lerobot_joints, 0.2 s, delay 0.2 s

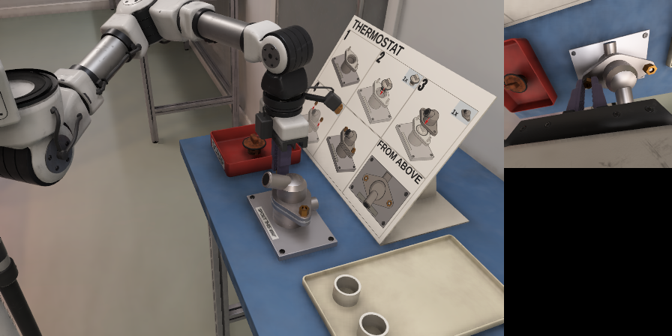R joints -42 106 79 118 70 92 -66, 624 -143 88, 0 0 -100, -21 -98 0, 14. Torso joints 558. Camera 231 -688 568, 42 69 -58, 86 -52 0
{"j1.pos": -41.6, "j2.pos": 106.2, "j3.pos": 78.6, "j4.pos": 118.0, "j5.pos": 70.2, "j6.pos": 92.0, "j7.pos": -66.3, "grip.pos": 13, "t1.pos": 558.2}

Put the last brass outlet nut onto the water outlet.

{"j1.pos": -41.5, "j2.pos": 106.1, "j3.pos": 78.8, "j4.pos": 117.9, "j5.pos": 70.3, "j6.pos": 91.9, "j7.pos": -66.3, "grip.pos": 8, "t1.pos": 558.2}
